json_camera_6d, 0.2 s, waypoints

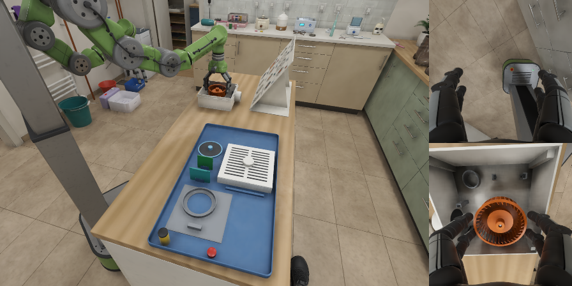R 15 -290 1154, -1 77 64, -96 -18 20, 95, tips 18 -55 147, 18 55 147, -18 55 147, -18 -56 147. L -449 -382 1267, -1 77 64, 65 49 -58, 126, tips 18 74 147, 18 -74 147, -18 -74 147, -18 74 147. Base. Camera 581, 1 -77 -64
{"right": {"position": [0.015, -0.290, 1.154], "rotation": [-0.268, 0.615, -0.742, -0.963, -0.182, 0.196], "gripper": 0.095, "thumb": [0.018, -0.055, 0.147], "index": [0.018, 0.055, 0.147], "middle": [-0.018, 0.055, 0.147], "ring": [-0.018, -0.056, 0.147]}, "left": {"position": [-0.449, -0.382, 1.267], "rotation": [0.756, -0.411, 0.509, 0.654, 0.491, -0.575], "gripper": 0.126, "thumb": [0.018, 0.074, 0.147], "index": [0.018, -0.074, 0.147], "middle": [-0.018, -0.074, 0.147], "ring": [-0.018, 0.074, 0.147]}, "base": [0.000, 0.000, 0.000]}

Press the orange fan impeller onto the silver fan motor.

{"right": {"position": [0.015, -0.306, 1.142], "rotation": [-0.268, 0.615, -0.742, -0.963, -0.181, 0.197], "gripper": 0.096, "thumb": [0.018, -0.056, 0.147], "index": [0.018, 0.056, 0.147], "middle": [-0.018, 0.055, 0.147], "ring": [-0.018, -0.055, 0.147]}, "left": {"position": [-0.449, -0.382, 1.267], "rotation": [0.756, -0.412, 0.508, 0.654, 0.491, -0.576], "gripper": 0.126, "thumb": [0.018, 0.074, 0.147], "index": [0.018, -0.074, 0.147], "middle": [-0.018, -0.074, 0.147], "ring": [-0.018, 0.074, 0.147]}, "base": [0.000, 0.000, 0.000]}
